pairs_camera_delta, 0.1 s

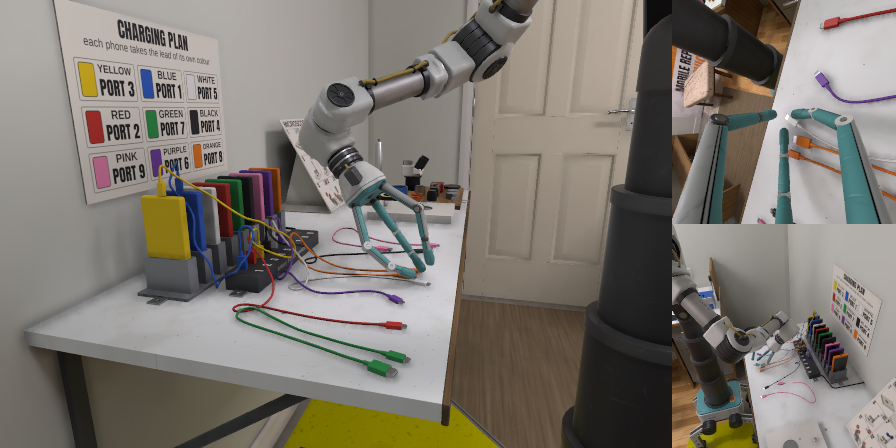R 139 69 731, 56 81 -20, -59 55 59, 26, tips 0 -19 200, 17 10 200, -17 10 200. Base. Camera 286, -2 -97 -25

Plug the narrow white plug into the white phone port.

position x=+0 y=+0 z=+0 grip=-6 thumb thumb_x=+0 thumb_y=+6 thumb_z=+1 index index_x=-3 index_y=-2 index_z=+0 middle middle_x=+4 middle_y=-2 middle_z=+0 | base forward=+0 left=+0 turn_left=+0.0
